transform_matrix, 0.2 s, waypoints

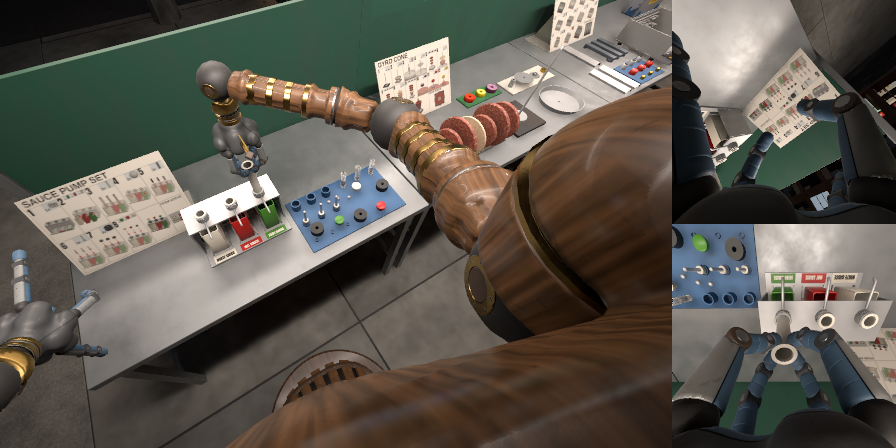R 764 -86 1096, 0 0 -100, 68 73 0, 21, tips 0 -19 178, 19 0 178, 0 21 178, -21 0 178. L 570 440 1082, 75 2 -66, -3 100 0, 57, tips 0 39 179, 146 0 158, 0 -38 179, -145 0 158. Base. Camera 96 -29 1772, 45 -25 -86, -48 -88 0
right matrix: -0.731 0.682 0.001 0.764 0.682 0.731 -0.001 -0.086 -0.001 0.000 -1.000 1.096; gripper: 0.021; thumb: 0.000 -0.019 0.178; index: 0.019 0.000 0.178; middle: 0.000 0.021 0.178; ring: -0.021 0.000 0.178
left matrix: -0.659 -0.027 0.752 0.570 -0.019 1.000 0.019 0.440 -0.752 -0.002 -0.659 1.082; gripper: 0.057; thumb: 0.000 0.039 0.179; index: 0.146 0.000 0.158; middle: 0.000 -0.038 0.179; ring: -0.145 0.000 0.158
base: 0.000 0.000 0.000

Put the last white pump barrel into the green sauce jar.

right matrix: -0.732 0.682 0.000 0.763 0.682 0.732 0.001 -0.088 0.000 0.001 -1.000 1.016; gripper: 0.006; thumb: 0.000 -0.010 0.173; index: 0.005 0.000 0.171; middle: 0.000 0.007 0.171; ring: -0.006 0.000 0.171
left matrix: -0.656 -0.026 0.755 0.570 -0.017 1.000 0.020 0.439 -0.755 0.000 -0.656 1.082; gripper: 0.058; middle: 0.000 -0.039 0.179; ring: -0.146 0.000 0.158
